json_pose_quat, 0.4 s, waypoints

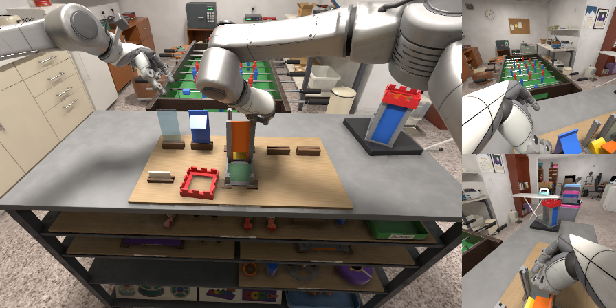R 709 -59 165, 56 9 -82, 9 -99 -5, 0, tips 18 44 134, 25 60 133, 6 58 131, -11 43 72. L 753 187 243, 1 -56 -83, -100 3 -3, 40, tips 12 -12 134, 16 -90 135, 7 -47 80, -11 -44 71. Camera 143 2 484, 78 0 -63, 0 -100 0
{"right": {"position": [0.709, -0.059, 0.165], "rotation": [0.037, -0.954, -0.035, -0.295], "gripper": 0.000, "thumb": [0.018, 0.044, 0.134], "index": [0.025, 0.060, 0.133], "middle": [0.006, 0.058, 0.131], "ring": [-0.011, 0.043, 0.072]}, "left": {"position": [0.753, 0.187, 0.243], "rotation": [0.201, 0.664, -0.687, 0.213], "gripper": 0.040, "thumb": [0.012, -0.012, 0.134], "index": [0.016, -0.090, 0.135], "middle": [0.007, -0.047, 0.080], "ring": [-0.011, -0.044, 0.071]}}

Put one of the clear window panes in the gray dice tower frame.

{"right": {"position": [0.709, -0.059, 0.166], "thumb": [0.021, 0.063, 0.127], "index": [0.023, 0.051, 0.129], "middle": [0.006, 0.051, 0.127]}, "left": {"position": [0.753, 0.187, 0.242], "gripper": 0.090, "thumb": [0.009, 0.009, 0.133], "index": [0.024, -0.110, 0.135], "middle": [0.006, -0.098, 0.134]}}
